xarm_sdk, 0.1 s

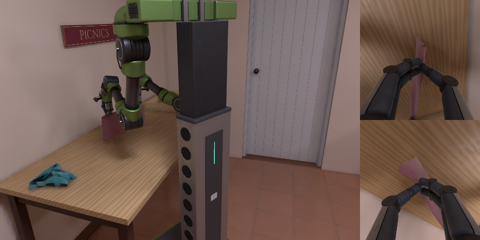R 606 -117 198, 10 0 -100, -91 41 -9, 0, tips 0 -5 144, 12 6 147, -12 7 146. L 603 115 197, 11 0 -99, 99 4 11, 0, tips 0 6 144, 12 -6 146, -12 -6 147. Base. Camera -904 870 726, 69 -63 -34, -68 -73 -3
right.set_servo_cartesian([605.6, -117.4, 197.8, -174.7, 2.0, -113.8])
right.set_gripper_position(0)
right.move_thumb(0.0, -5.4, 144.1)
right.move_index(11.5, 6.3, 146.7)
right.move_middle(-11.5, 7.3, 146.3)
left.set_servo_cartesian([603.4, 115.2, 197.2, 173.9, 0.4, 92.4])
left.set_gripper_position(0)
left.move_thumb(0.0, 5.9, 144.5)
left.move_index(11.5, -5.7, 146.4)
left.move_middle(-11.5, -5.7, 147.0)
base.move(0.0, 0.0, 0.0)

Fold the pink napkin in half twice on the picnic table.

right.set_servo_cartesian([605.6, -118.1, 197.6, -174.7, 2.0, -113.9])
right.move_thumb(0.0, 7.4, 138.1)
right.move_index(11.5, -6.0, 141.1)
right.move_middle(-11.5, -3.9, 141.8)
left.set_servo_cartesian([603.4, 114.9, 197.3, 173.9, 0.4, 92.4])
left.move_thumb(0.0, -6.0, 138.6)
left.move_index(11.5, 5.1, 141.6)
left.move_middle(-11.5, 6.3, 141.0)
base.move(1.6, -7.8, -6.6)
